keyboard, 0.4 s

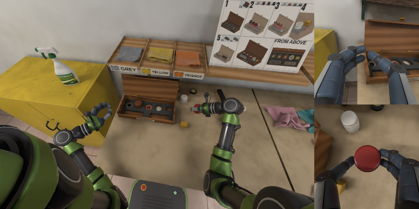R 259 646 448, -7 82 57, 99 0 12, 47, tips 0 -31 145, 12 33 147, -12 33 147. L -281 565 406, 28 9 96, 96 0 -28, 4, tips 0 11 145, 12 -10 146, -12 -10 147. Base. Camera 1531, 0 80 59, 100 0 0

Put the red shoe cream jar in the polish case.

R> a59 r23 w1 q2 x15
